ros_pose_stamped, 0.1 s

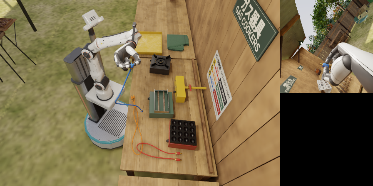R 532 -192 1584, 83 -56 0, -56 -83 0, 2, tips 22 48 154, 26 79 157, 9 64 89, -14 61 79, -32 59 72. Base. Camera 888 -733 2212, -30 52 -80, 88 48 -2
pose: {position: {x: 0.5323, y: -0.1917, z: 1.5837}, orientation: {x: 0.677, y: -0.208, z: 0.675, w: 0.205}}
gripper: {position: 0.0020}
thumb: {thumb_x: 0.0219, thumb_y: 0.0479, thumb_z: 0.1544}
index: {index_x: 0.0259, index_y: 0.0785, index_z: 0.1572}
middle: {middle_x: 0.0092, middle_y: 0.0640, middle_z: 0.0890}
ring: {ring_x: -0.0142, ring_y: 0.0610, ring_z: 0.0791}
little: {little_x: -0.0315, little_y: 0.0592, little_z: 0.0721}
base: {forward: 0.0000, left: 0.0000, turn_left: 0.000}

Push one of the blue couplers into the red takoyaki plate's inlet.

pose: {position: {x: 0.5323, y: -0.1916, z: 1.5839}, orientation: {x: 0.678, y: -0.208, z: 0.675, w: 0.204}}
gripper: {position: 0.0000}
thumb: {thumb_x: 0.0251, thumb_y: 0.0678, thumb_z: 0.1445}
index: {index_x: 0.0300, index_y: 0.0604, index_z: 0.1470}
ring: {ring_x: -0.0143, ring_y: 0.0613, ring_z: 0.0787}
little: {little_x: -0.0310, little_y: 0.0592, little_z: 0.0721}
